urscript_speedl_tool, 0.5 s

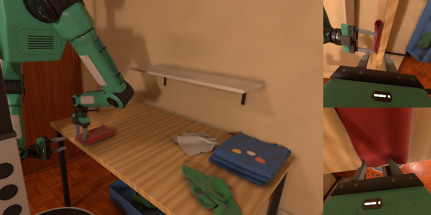R -434 556 1112, -5 100 -6, 75 0 -67, 65. L -509 573 1045, 70 4 72, -3 100 -3, 46. Base. Camera 584, 1 32 95, 100 -4 0

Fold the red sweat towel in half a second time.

speedl(in_tool([0.003, 0.003, -0.045, 0.00, 0.00, 0.00]), a=5) # right
rq_move(103) # right
speedl(in_tool([0.000, 0.000, 0.000, 0.00, 0.00, 0.00]), a=5) # left
rq_move(149) # left
set_base([0.000, 0.000, 0.000])
